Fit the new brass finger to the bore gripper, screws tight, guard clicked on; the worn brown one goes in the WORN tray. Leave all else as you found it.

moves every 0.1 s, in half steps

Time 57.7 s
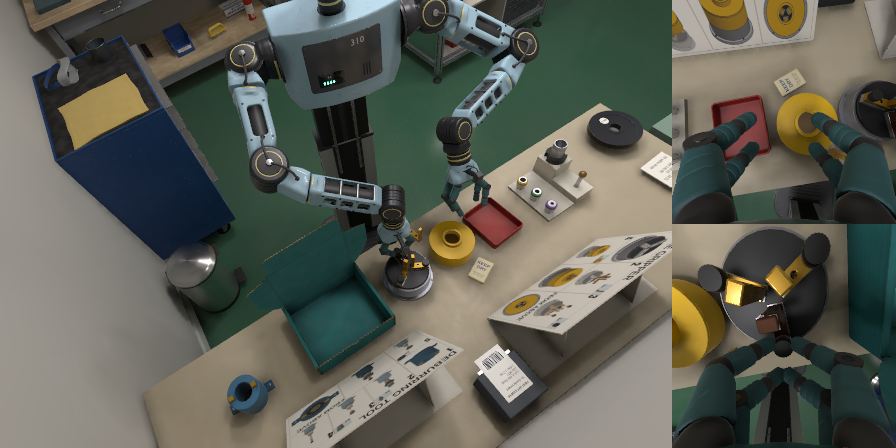C556 R503759393501600500410501457012t519485629i519514629m481505628r481495628e432677406 L556742412519587455408499461056t519536631i519464631m481464631r481536631e593684497

R476498488499350498500t500518492i500472485r500523486
R477498483498350499500i500473485m500478486
R482498480498352501500
R486498479498360501500t499518492i500474486m500478487r500522487
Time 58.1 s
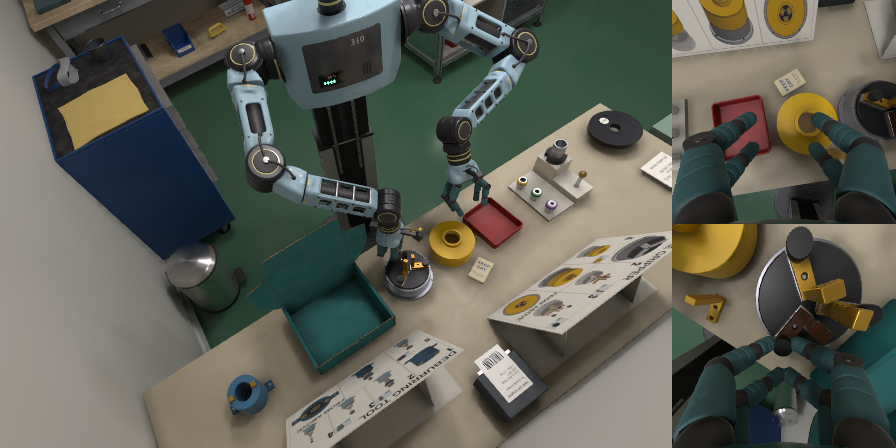C556 R500759390501600500478500402013t519485629i519514629m481505628r481495628e430674404 L556741413519587454408499461056t519536631i519464631m481464631r481536631e593685497

R490498484498402501500m500479487r500521487
R491498490500448500500t499517493i500475487m500479488
Rt499516493i500476487m500480488r500520488
Ri500476488m500481489r500519489
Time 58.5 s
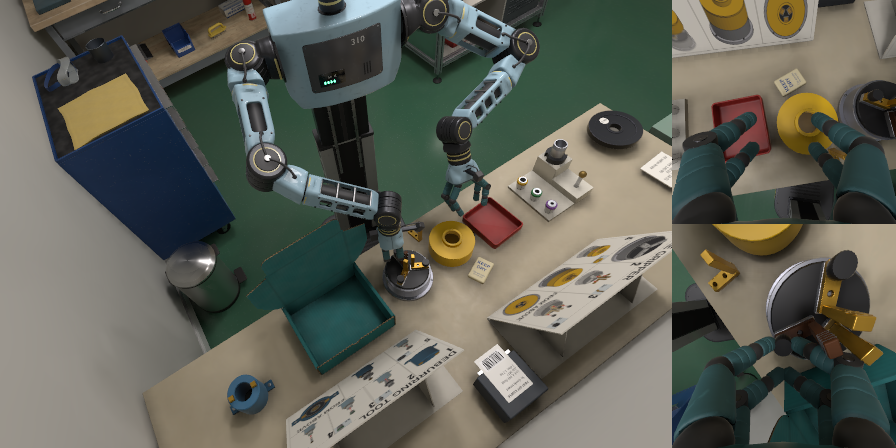C556 R500759389501600501512501401013t519485630i519514630m481505628r481495628e431673404 L556741413519587454408499461056t519536631i519464631m481464631r481536631e593685496

Rt499515494i500477489m500482489r500518489
Rt500511496i500483493m500486493r500514493
Rt500504499i500494498m500495498r500505498
R489498499498512501500t500499500i500501500m500501500r500499500
R491498506500552500500t500498500i500502500m500502500r500498500
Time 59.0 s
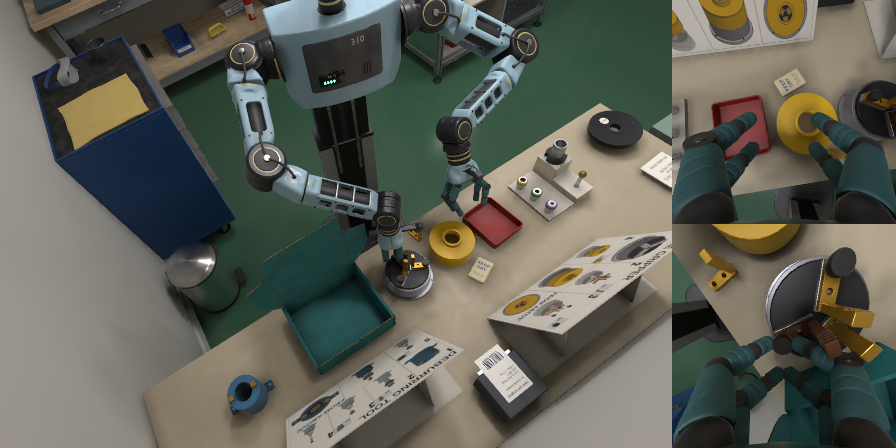C556 R500759389501600500508500400017t519482630i519515630m481507629r481493629e430673404 L556741412519587454408499461056t519536631i519464631m481464631r481536631e593685496

R494498516500600500500
R502500522502634499500
R510500522500646500500i500499499
R515500519500650500500i500499500
